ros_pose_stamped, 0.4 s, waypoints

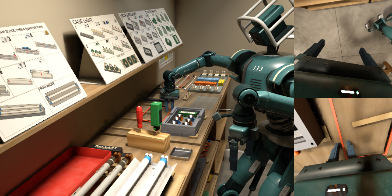R 404 -437 32, 0 -1 -100, 87 -49 1, 24. L 406 517 183, -1 0 -100, -75 -66 0, 110. Base. Camera 854 1396 675, -16 -94 -29, -98 18 -2
right_pose: {position: {x: 0.4039, y: -0.4375, z: 0.0317}, orientation: {x: 0.864, y: 0.503, z: -0.002, w: 0.004}}
right_gripper: {position: 0.0238}
left_pose: {position: {x: 0.4057, y: 0.5169, z: 0.1828}, orientation: {x: 0.911, y: -0.412, z: -0.003, w: 0.000}}
left_gripper: {position: 0.1100}
base: {forward: 0.0000, left: 0.0000, turn_left: 0.000}

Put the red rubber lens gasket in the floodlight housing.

right_pose: {position: {x: 0.4230, y: -0.4052, z: 0.0435}, orientation: {x: 0.864, y: 0.503, z: -0.002, w: 0.005}}
left_pose: {position: {x: 0.4056, y: 0.5170, z: 0.1827}, orientation: {x: 0.911, y: -0.412, z: -0.003, w: 0.000}}
base: {forward: -0.0001, left: 0.0000, turn_left: 0.000}
